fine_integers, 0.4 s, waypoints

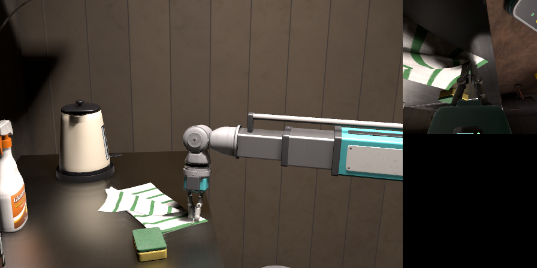R 369 -586 928, 20 9 -98, -44 90 0, 2. Camera 1208 135 1486, -73 -61 -30, -64 77 0
36898,-58587,92790,-6683,28461,695,239

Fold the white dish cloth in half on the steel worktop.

36866,-58485,92782,-6694,28433,706,2046
